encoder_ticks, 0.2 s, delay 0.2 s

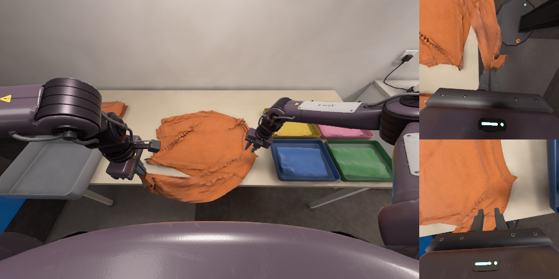R joints 90 38 -124 82 -47 12 -25, 519 -215 142, 1 22 -98, -32 -93 -21, 24. L joints 131 60 -125 142 -75 13 74, 313 204 347, 0 1 -100, -100 6 0, 3. Torso joints 889. Base. Head 0 55. Camera 123 -18 793, 57 1 -82, 0 -100 -1
3067,2482,636,2983,1516,2184,1764,24,3536,2729,621,3663,1191,2193,2891,3,889,0,0,2048,2048,2674

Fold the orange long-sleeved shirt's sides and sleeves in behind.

3070,2485,637,2997,1515,2170,1771,24,3541,2741,619,3673,1188,2190,2892,0,889,73,35,2034,2048,2674
